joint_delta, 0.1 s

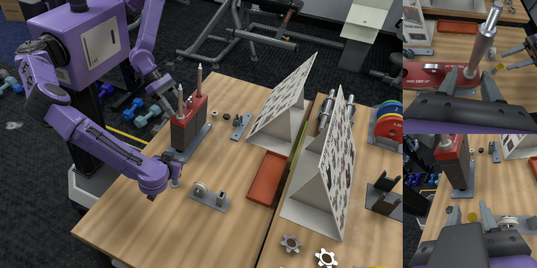R joints 101 40 43 57 26 -93 -86, 581 -238 871, -15 81 -57, 98 18 0, 42. L joints 138 -6 53 108 -91 -57 -52, 503 -84 952, 72 -12 -68, -17 -99 -1, 48. Torso joints 689. Base. Camera 921 -806 1631, -29 66 -69, 90 44 5

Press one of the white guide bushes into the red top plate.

R500500500500500501499500 L547513518568518481548500 B500500500
